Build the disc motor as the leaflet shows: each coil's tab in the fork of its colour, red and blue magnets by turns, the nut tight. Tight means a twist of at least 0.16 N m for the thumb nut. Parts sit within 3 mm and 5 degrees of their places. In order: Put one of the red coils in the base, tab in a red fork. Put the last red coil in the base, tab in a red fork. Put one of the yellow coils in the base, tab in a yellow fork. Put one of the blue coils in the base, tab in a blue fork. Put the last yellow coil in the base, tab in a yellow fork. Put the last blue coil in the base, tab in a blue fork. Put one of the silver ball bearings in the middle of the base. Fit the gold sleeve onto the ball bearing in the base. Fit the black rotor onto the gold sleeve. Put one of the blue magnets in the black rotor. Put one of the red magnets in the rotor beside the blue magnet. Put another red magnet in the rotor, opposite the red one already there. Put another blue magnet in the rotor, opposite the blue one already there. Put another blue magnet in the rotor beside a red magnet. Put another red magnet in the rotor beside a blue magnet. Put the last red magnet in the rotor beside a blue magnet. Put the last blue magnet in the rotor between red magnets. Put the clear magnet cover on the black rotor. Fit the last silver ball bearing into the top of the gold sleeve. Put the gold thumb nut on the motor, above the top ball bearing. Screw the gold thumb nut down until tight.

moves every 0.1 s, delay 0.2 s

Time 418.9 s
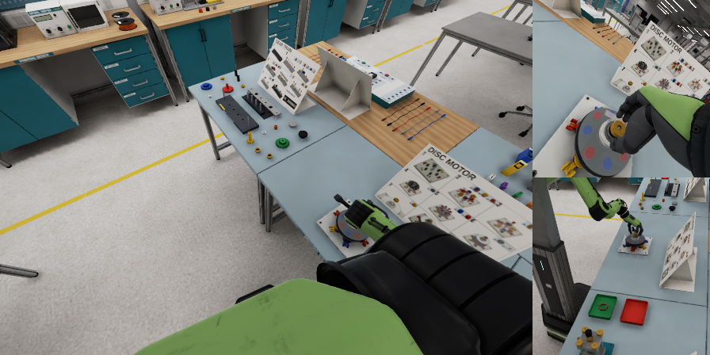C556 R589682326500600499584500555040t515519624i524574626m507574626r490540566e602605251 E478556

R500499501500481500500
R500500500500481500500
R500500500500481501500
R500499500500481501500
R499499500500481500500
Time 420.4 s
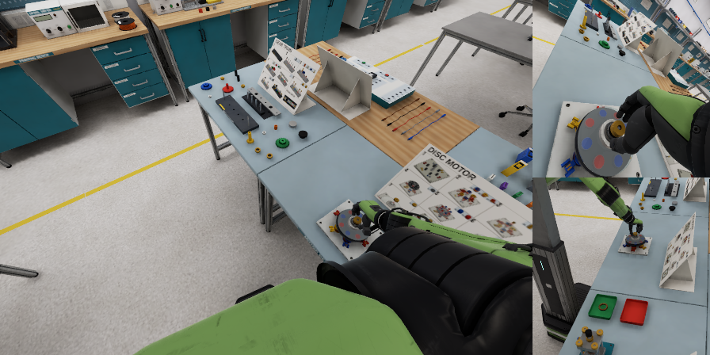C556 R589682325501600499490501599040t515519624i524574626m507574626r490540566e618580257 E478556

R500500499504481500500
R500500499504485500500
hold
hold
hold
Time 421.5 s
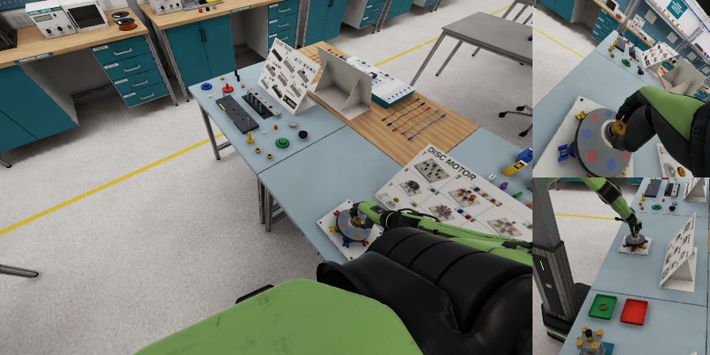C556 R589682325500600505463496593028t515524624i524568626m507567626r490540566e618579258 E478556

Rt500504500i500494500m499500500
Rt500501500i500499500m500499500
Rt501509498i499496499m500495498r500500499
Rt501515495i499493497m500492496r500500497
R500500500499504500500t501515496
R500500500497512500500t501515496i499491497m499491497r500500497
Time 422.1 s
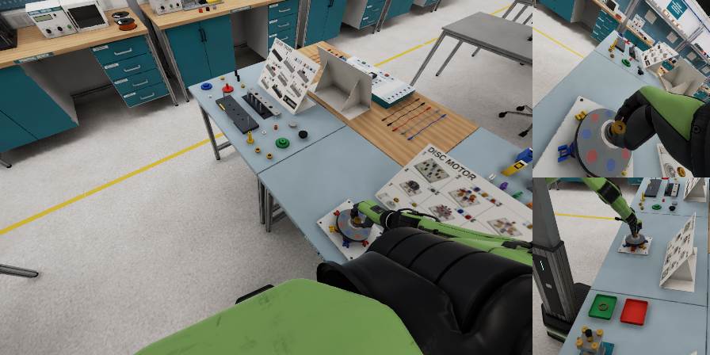C556 R589682325500600505463496593021t515528624i524564626m507564625r490540565e618579258 E478556

R500499501496518500500r500500497
R499499501497519500500
R500499500498519500500r500500497
R500499500498519500500
R500499500499520500500m500492497r500501497
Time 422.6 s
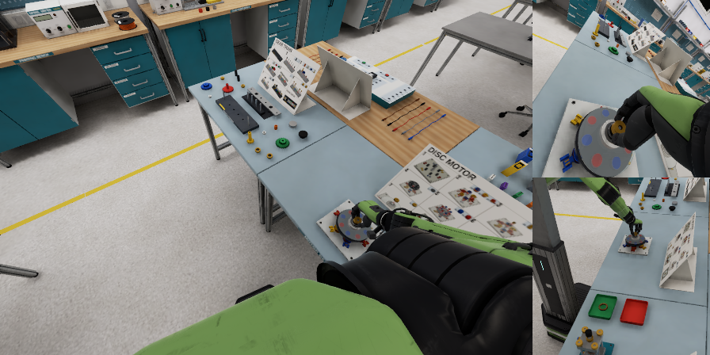C556 R589682325500600499492501600020t515528624i524563625m506563625r490540560e617581256 E478556

R500498500500520500500
R500499500500519500500r500501498
R500499500500519499500r500501498
R500499500500519499500
R499499499500519500500
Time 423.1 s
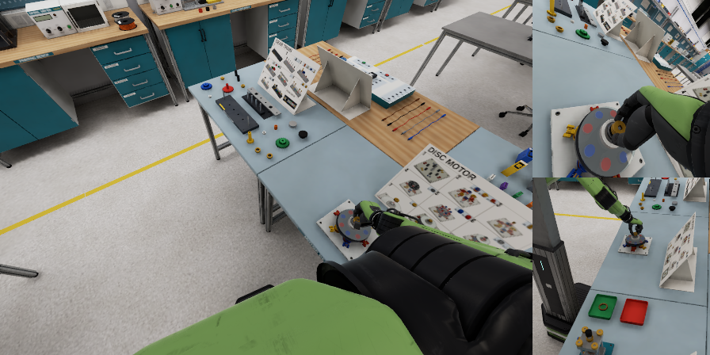C556 R589682325500600498525502597020t515528624i524563625m506563625r490542557e615586254 E478556

R500499499500519500500
R500499500500519500500
R500499499500519500500t502516495i498493498r500501500
R500499499500519500500
R500499500500519499500
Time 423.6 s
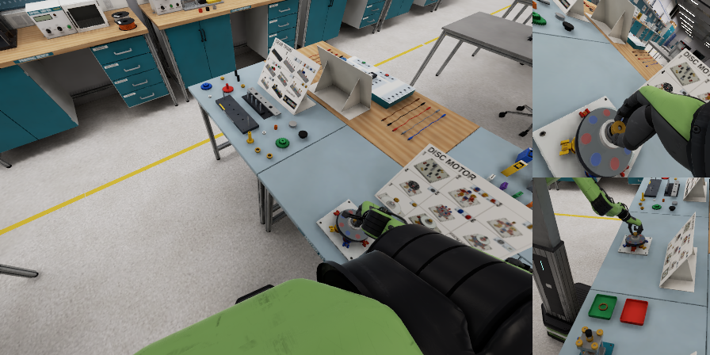C556 R589682326499600499561501579020t515528624i524563625m506563625r490542556e609596250 E478556

R500500500500519499500
R499500499500520500500
R499499499500520500500
R500499499500519500500
R500499500500519499500
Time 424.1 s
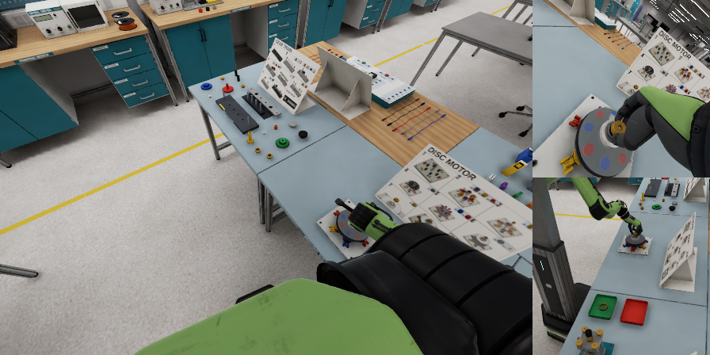C556 R589682326500600499583501555020t515528624i524563625m506563625r490543556e603604251 E478556

R500499500500519499500
R500499500501519499500
R500499500501519499500
R500500500500519499500
R500500500500519498500t502518495i499492498
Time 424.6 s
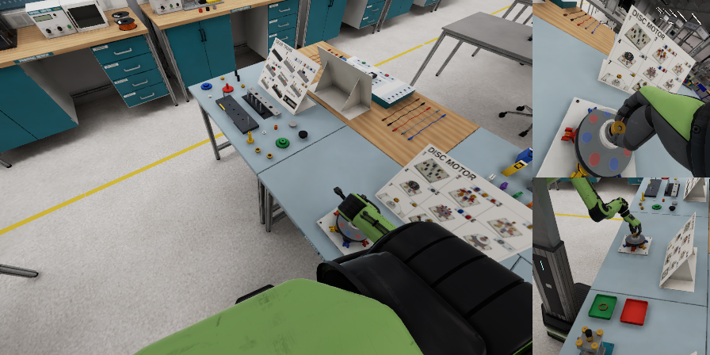C556 R589682326501600500598499519020t515528624i524563625m506563625r490543556e594613255 E478556

R499499500501520498500t503520494i499491497m500492496
R499499500501520498500t502516496i499493498m500493498
R500499501500519497500
R500499500500514497500t501508498i499496499m500496499
R500499500500507499500t501500500i499500500m500500499
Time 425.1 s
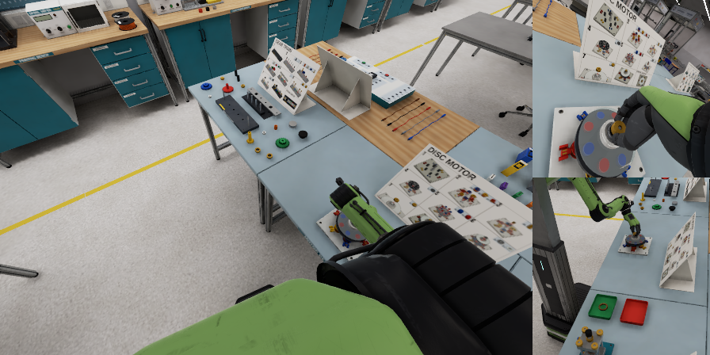C556 R589682326506600500598494482020t514528624i524562625m506563626r490543556e586618262 E478556

Rt501498500i500501500m500501499
Rt501497500i500503500m500502499
Rt501497500i500504500m500503500
Rt501493500i500509500m500508500r500499502
Ri500509500m500509500r500498506
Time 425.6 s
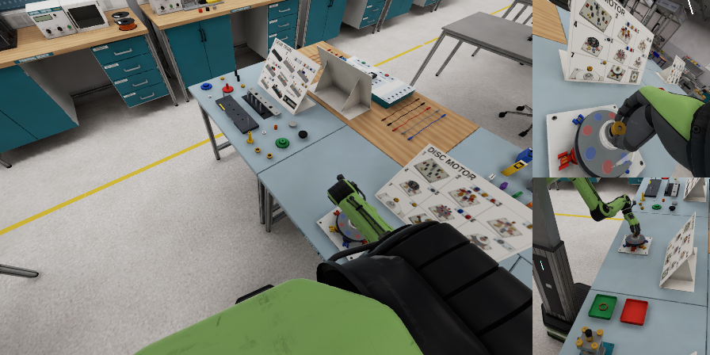C556 R589682326507600500597493476026t514525624i524566626m506566625r490543556e585619264 E478556

R500500500r500497507
Rt500499500m500503500r500498506
Rr500499504
R500500500500496501500r500500503
R500500500500488502500
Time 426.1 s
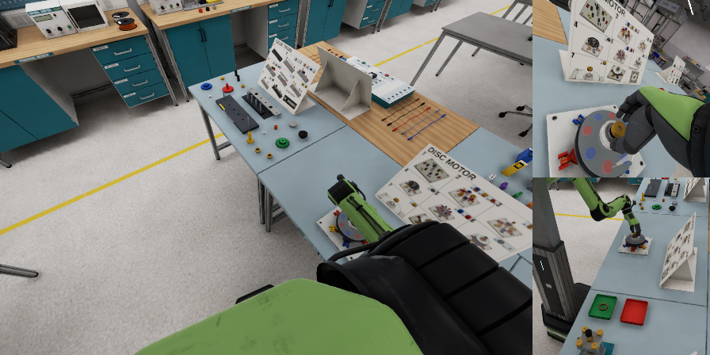C556 R590682326507600500597493476040t515519624i524575626m506575625r490540564e585619263 E478556

R500499499500483503500
R500499499499481503500
R500500500499481502500
R500500500500481502500
R500500500500481502500
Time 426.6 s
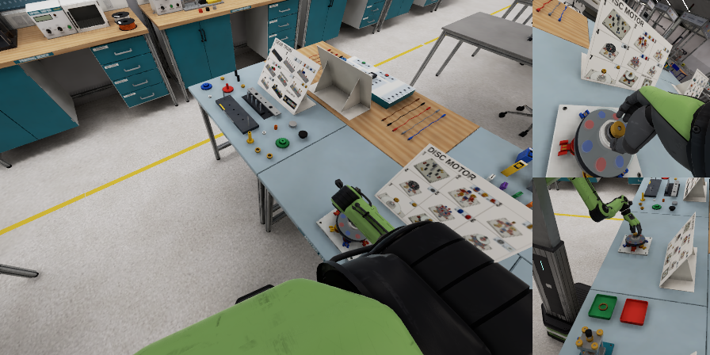C556 R589682326503600500600497506040t515519624i524575626m506575625r490540566e591615258 E478556

R500500500499480502500
R499500500499481501500
R500500500500481501500
R500500500500481501500
R500500500500481501500
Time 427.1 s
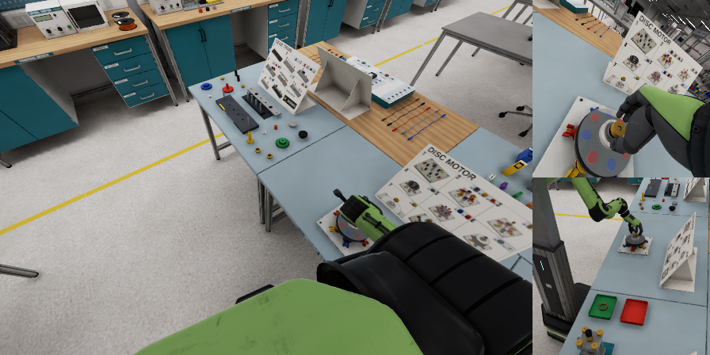C556 R589682326501600499591500541040t515519624i524575626m506575625r490540566e599608253 E478556

R500500500500481501500
R500500500500481501500
R500500500500481500500
R499500500500481500500
R499500500500481500500
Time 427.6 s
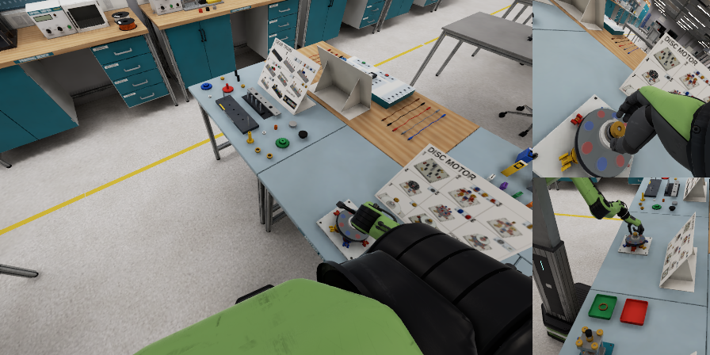C556 R589682326500600499570501571040t515519624i524575626m506575625r490540566e607600251 E478556

R500499500500481500500
R500500499500481500500
R500500499500481501500
R500500500500481501500
R500500500500481500500
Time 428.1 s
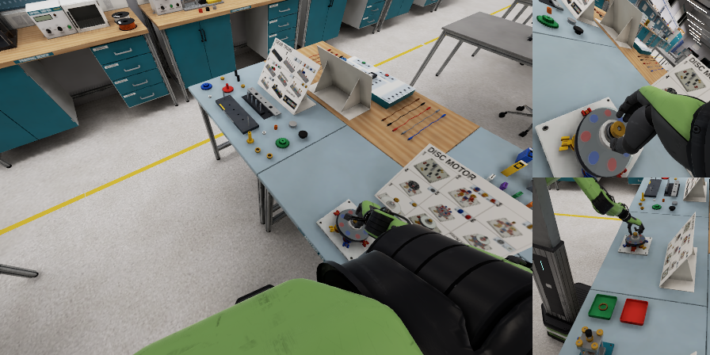C556 R589682326500600498541502591040t515519624i524575626m506575625r490540566e613590252 E478556

R500501500500481500500
R500501499500481500500
R500500500500481500500
R500500500501481500500
R500500500501481500500
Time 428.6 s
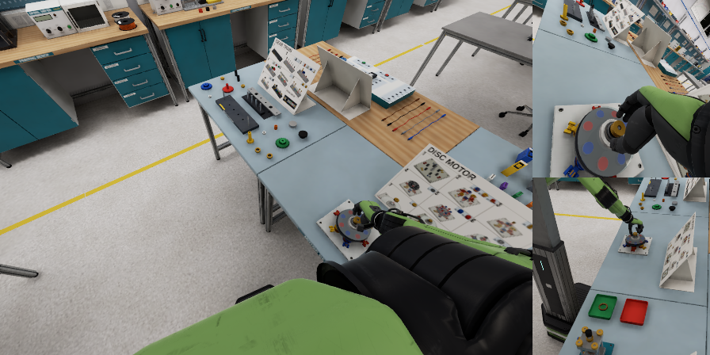C556 R589682325501600498505502600040t515519624i524575626m506575625r490540566e616583255 E478556

R500500499502481500500
R500500499503481500500
R500500499504482500500
R500500499503486500500
R500499500502493500500
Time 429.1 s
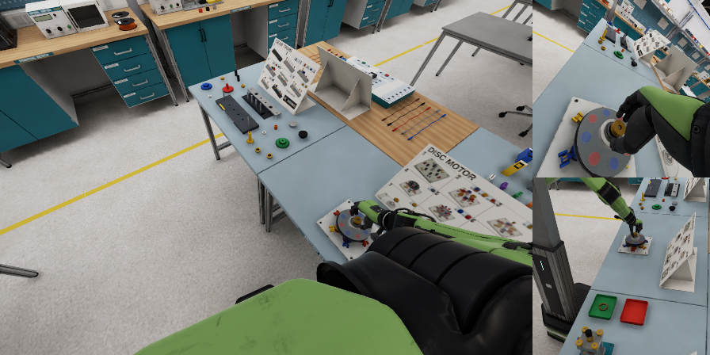C556 R589682325501600503470497595040t515519624i524575626m506575625r490540566e618580257 E478556

R500499500
hold
hold
Rt500505500i500494500m500495500
hold
Ri500494500m500495500
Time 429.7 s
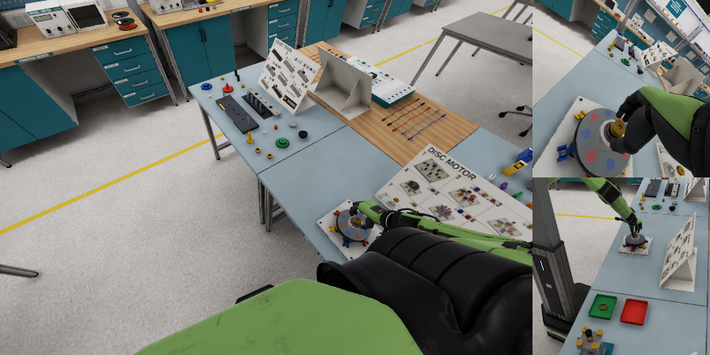C556 R589682325500600504464496593038t515520624i524574626m506574625r490540566e618579258 E478556

Rt500504500i500493500m500495500
Rt500504500i500494500m500495500
Ri500493500m500495500
Rt500504500i499498499m500495500
Rt500499500m500495500
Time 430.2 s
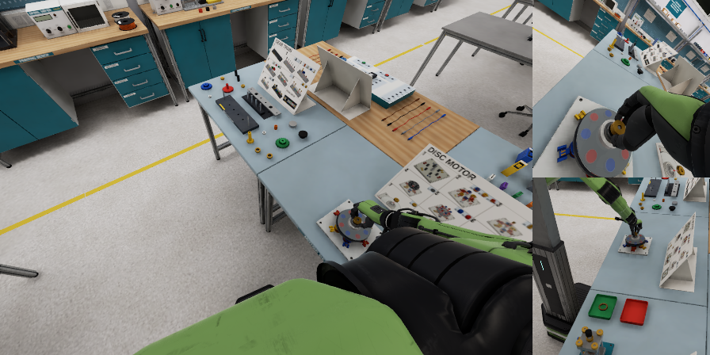C556 R589682325500600504464496593023t515526624i524565626m506565625r490540566e618579258 E478556

R500500500499504500500m500498500
R500500500497512501500t501508498i499492498m500497498
R500500500496518501500t501516496i499490498m500494497r500500497
R500500500497519500500t502516496i499489498m500493497
R500500500498519500500t502516496m500493497r500500497
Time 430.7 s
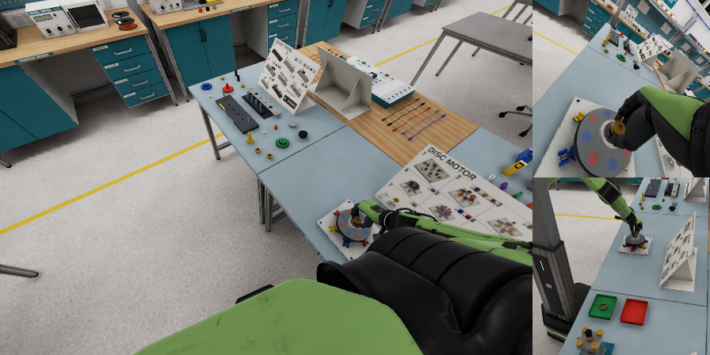C556 R589682325500600501479499598021t514527624i524563625m506563625r490540565e618580257 E478556

R501500500499520500500i498490497r500500497
R500500500499520500500
R500500500499519499500r500500497
R500500500500519499500
R500499499500519500500t503517495m499494498r500501497
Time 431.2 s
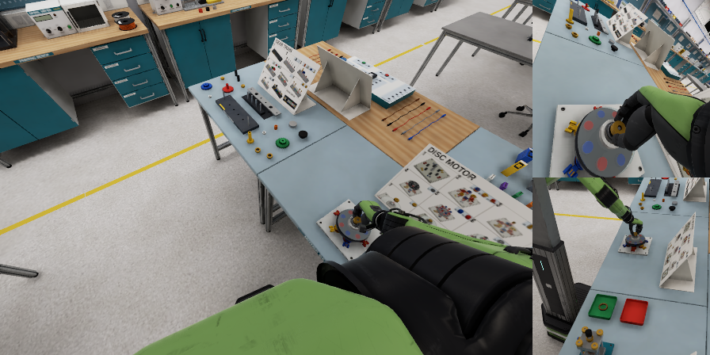C556 R589682325500600498515502599020t514527624i524562626m507562625r490540560e616585254 E478556

R500499499500519500500
R500499499500519500500
R500499500500519500500i498490497r500501498
R500500500500519500500
R499499499500519499500
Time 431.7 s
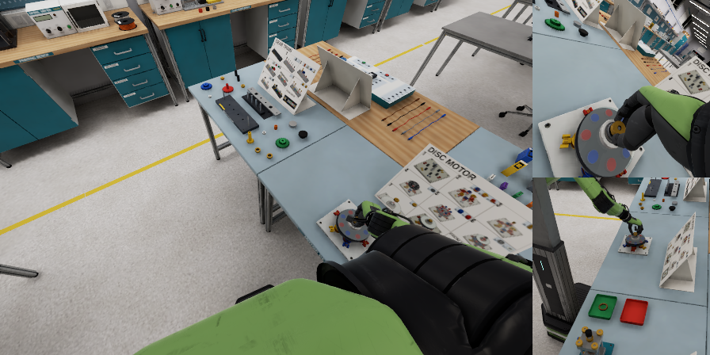C556 R589682326499600499549501587020t514527624i524562626m506562625r490541557e611592251 E478556

R499499500500519499500t504517495r500501499
R500500500500519500500
R500500500500519500500t504518494i498489496
R500500500500519500500t504521494i498488496m500493497
R500499500500519500500t503521494
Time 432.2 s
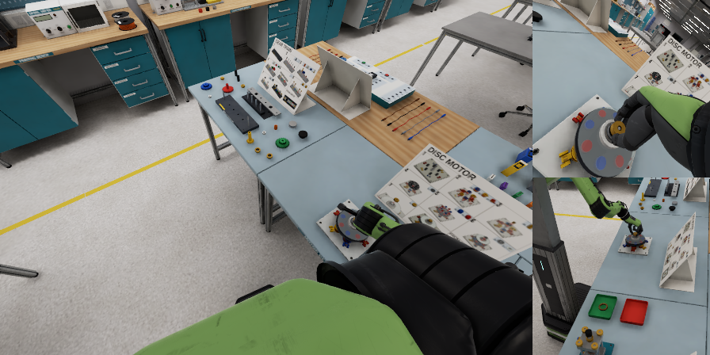C556 R589682326499600500575501567020t515527624i524562626m506562625r490543555e606600250 E478556

R500499500500519499500
R499499500500519499500
R499499500500519499500t503522493i498488496m500493497
R499500500501520499500
R499500500501519499500
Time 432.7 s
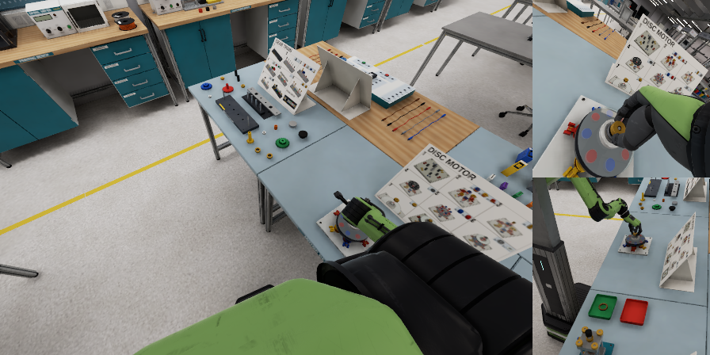C556 R589682326501600500595499532019t514528624i524562626m506562625r490543555e597610253 E478556

R499499500500519498500
R500499500500519498500
R500500500501519498500t505519494
R500500500501519497500t505517495i498489496m500494498
R500500500500519497500t505519494i498488496m500493497
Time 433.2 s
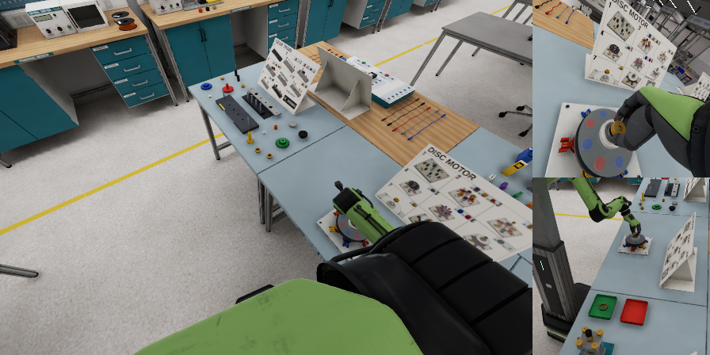C556 R590682326504600501600496496019t514528624i524562626m506562625r490543555e590616259 E478556

R500500501500515498500t502510498i499494498m500496499
R500500501500507499500t499500500i499500500m499500500
Rt500498500i500501500m500501500
R501500500500500500500t500497500i500502500m500502500
Rt501496500i500503500m500503500
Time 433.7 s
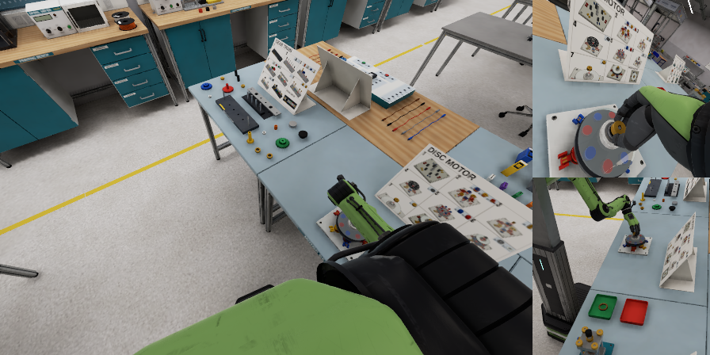C556 R589682326507600500597493476023t513526624i524564626m506564626r490543555e585619263 E478556

Rt501493500i500510500m500508500r500499503
Rt501493500i499510500m500509500r500499505
Rt501496500r500499506
Rr500499506
Rr500499505
R500499500500496501500r500499504
